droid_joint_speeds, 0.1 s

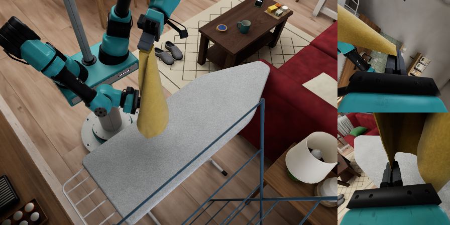R joints -8 30 115 121 36 -161, 596 -3 1056, 64 72 -27, 75 -66 0, 2. L joints -30 21 70 29 44 50, 633 -19 1425, 45 -82 -35, 32 -22 92, 2. Camera 1168 -358 2008, -43 35 -83, 63 78 0

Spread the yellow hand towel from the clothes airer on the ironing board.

[0.00, 0.00, 0.00, 0.00, 0.00, 0.00, 1.00, 0.00, 0.00, 0.00, 0.00, 0.00, 0.00, 1.00]
